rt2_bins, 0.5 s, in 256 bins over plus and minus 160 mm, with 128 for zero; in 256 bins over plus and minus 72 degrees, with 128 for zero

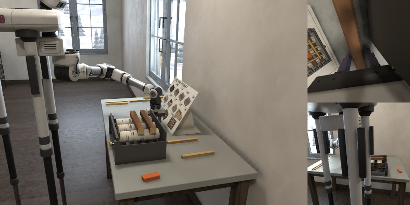R 736 56 776, 0 0 -100, -100 -2 0, 44. Base. Camera 353 -1339 1424, 24 92 -32, 97 -25 2

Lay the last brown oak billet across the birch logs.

0 128 128 128 128 128 127 210 128 128 128
